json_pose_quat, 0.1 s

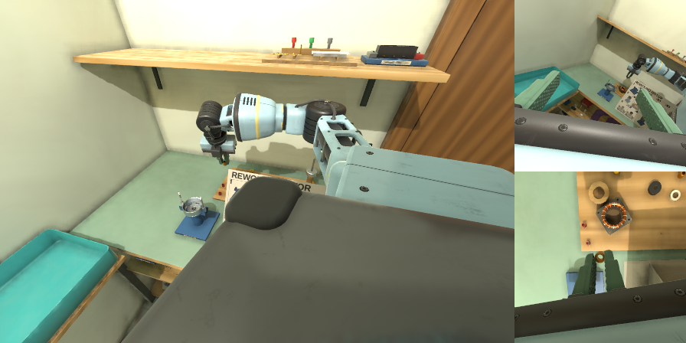R 474 -517 222, 12 -29 -95, -92 -40 0, 14. L 274 349 470, 62 -78 -7, -75 -62 21, 110. Base. Head -61 39. Camera 85 -75 631, 38 -68 -63, -87 -49 0
{"right": {"position": [0.474, -0.517, 0.222], "rotation": [0.090, 0.825, -0.542, 0.133], "gripper": 0.014}, "left": {"position": [0.274, 0.349, 0.470], "rotation": [0.360, 0.688, -0.244, 0.581], "gripper": 0.110}, "base": [0.000, 0.000, 0.000], "head": [-1.063, 0.676]}

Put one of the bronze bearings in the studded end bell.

{"right": {"position": [0.484, -0.468, 0.233], "rotation": [0.084, 0.839, -0.521, 0.133], "gripper": 0.007}}
